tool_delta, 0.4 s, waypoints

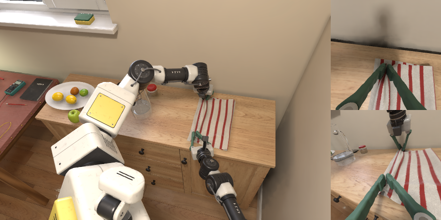R 49 1006 655, -15 33 93, 99 0 16, 2. L 129 1008 915, 15 91 38, 94 -2 -34, 2. Camera 1038, -8 77 64, 99 11 0

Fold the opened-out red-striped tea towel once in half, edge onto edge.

R494501508500500500503 L505500511502508501498
